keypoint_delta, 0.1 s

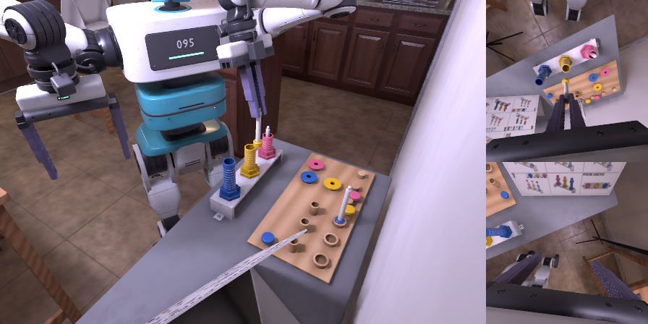R -308 379 478, 0 100 0, -89 0 -46, 128. L 37 362 654, 21 95 -24, 74 1 67, 11. Base. Camera 626, 0 62 78, 100 0 0

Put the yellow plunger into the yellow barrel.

R500500500 L485506525491500496507500510 B500500500
